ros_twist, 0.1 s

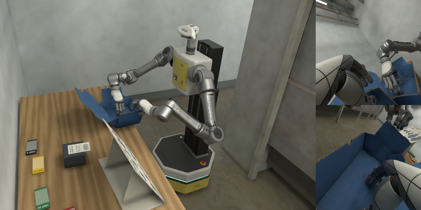R 580 -17 19, 5 1 -100, 0 100 1, 59, tips 12 13 134, 25 89 135, 6 88 135, -12 89 131. L 531 217 149, 32 -63 -71, -32 63 -70, 29, tips 15 -28 134, 25 -73 135, 7 -74 135, -11 -75 132. Base. Camera 1030 1543 1009, -38 -78 -50, -91 41 5

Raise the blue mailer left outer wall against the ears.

right_twist: {linear: {x: 0.000, y: 0.000, z: 0.000}, angular: {x: 0.00, y: 0.00, z: 0.00}}
right_gripper: {position: 0.061}
right_thumb: {thumb_x: 0.000, thumb_y: 0.000, thumb_z: 0.000}
right_index: {index_x: 0.000, index_y: 0.000, index_z: 0.000}
right_middle: {middle_x: 0.000, middle_y: 0.000, middle_z: 0.000}
right_ring: {ring_x: 0.000, ring_y: 0.000, ring_z: 0.000}
left_twist: {linear: {x: 0.000, y: 0.000, z: 0.000}, angular: {x: 0.00, y: 0.00, z: 0.00}}
left_gripper: {position: 0.028}
left_thumb: {thumb_x: 0.000, thumb_y: 0.000, thumb_z: 0.000}
left_index: {index_x: 0.000, index_y: 0.000, index_z: 0.000}
left_middle: {middle_x: 0.000, middle_y: 0.000, middle_z: 0.000}
left_ring: {ring_x: 0.000, ring_y: 0.000, ring_z: 0.000}
cmd_vel: {linear: {x: 0.000, y: 0.000}, angular: {z: 0.00}}
